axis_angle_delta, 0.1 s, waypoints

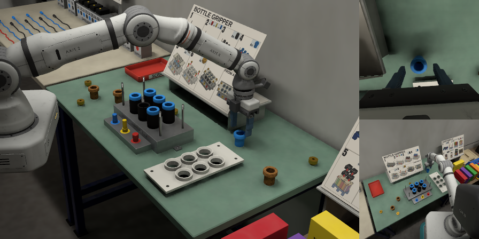R 770 149 890, 0 0 -100, 49 -87 0, 66. Base. Camera 452 -1243 1731, 7 86 -50, 100 -8 1

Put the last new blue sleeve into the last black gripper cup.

position: 0.0 0.1 -2.0; rotation: 0.63 -0.77 -0.01 0.7; gripper: 5.6
base: -0.1 0.0 0.0
